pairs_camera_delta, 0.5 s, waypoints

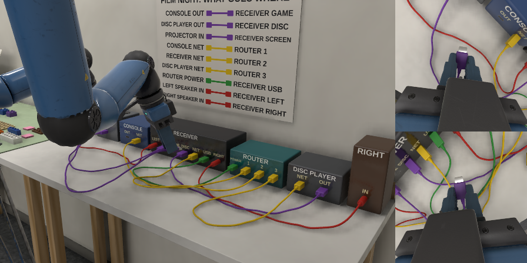R -72 37 1014, 31 87 39, 37 26 -89, 19. L -321 -18 1203, 3 80 59, 99 5 -12, 19. Base. Camera 426, 0 -96 -29

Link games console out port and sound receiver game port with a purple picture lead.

R: position x=-28 y=-2 z=+104 rotation rx=+0.2 ry=-23.3 rz=-7.0 grip=-19 | L: position x=+51 y=+20 z=+48 rotation rx=-0.2 ry=+23.0 rz=+6.3 grip=-19 | base forward=+0 left=+0 turn_left=+0.0
